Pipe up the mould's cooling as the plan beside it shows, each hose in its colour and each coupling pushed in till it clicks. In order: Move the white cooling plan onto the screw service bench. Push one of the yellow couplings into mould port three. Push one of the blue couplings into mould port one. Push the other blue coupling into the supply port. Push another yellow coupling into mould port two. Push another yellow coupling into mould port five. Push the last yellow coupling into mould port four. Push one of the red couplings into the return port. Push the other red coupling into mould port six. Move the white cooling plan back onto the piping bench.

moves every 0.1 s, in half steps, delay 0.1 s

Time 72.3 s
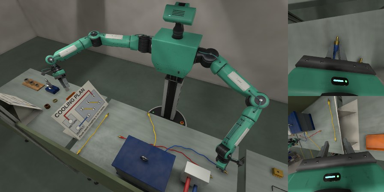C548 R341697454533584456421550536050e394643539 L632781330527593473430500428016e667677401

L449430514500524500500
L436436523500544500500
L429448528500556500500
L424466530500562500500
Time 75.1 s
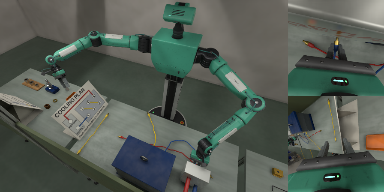C548 R341697454533584456421550536050e394643539 L579771329485593467409500541015e655674392

L498498492e488496492
hold
hold
hold
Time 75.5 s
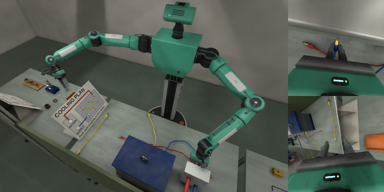C548 R341698454533584456421550536050e394643539 L578771328485593467409500541015e654673391

L498498492
L493498485
L492498482
L492498477
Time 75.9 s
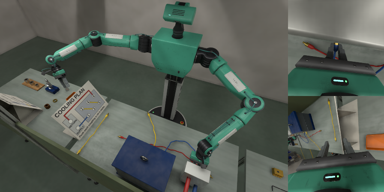C548 R341697455533584456421550536050e394643539 L578771327486594468409500541015e652674391

L492498477
L494498481
hold
hold
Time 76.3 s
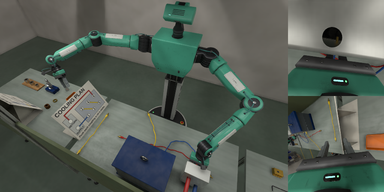C548 R341697455533584456421550536050e394643539 L578771327486594469409500541015e651674390

hold
L498498490
L502498499
L502498504
L503498507
